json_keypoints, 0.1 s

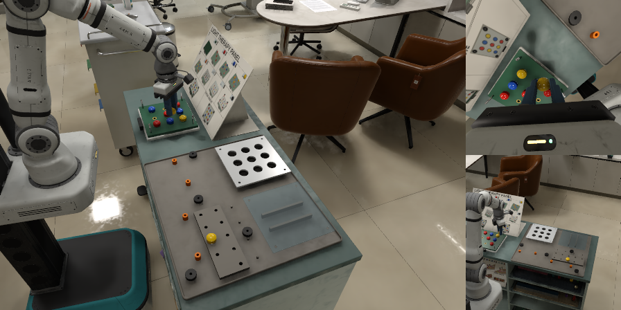R 472 94 112, 1 0 -100, -60 -80 0, 25. Base. Camera 452 -918 781, 18 73 -66, 97 -22 1
{"arm": {"points": [471.3, 94.7, 232.1, 485.4, 112.3, 112.1, 458.6, 76.1, 112.1]}, "base": [0.0, 0.0, 0.000]}

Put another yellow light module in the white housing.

{"arm": {"points": [463.4, 149.4, 232.4, 469.8, 157.9, 112.4, 457.8, 141.5, 112.4]}}
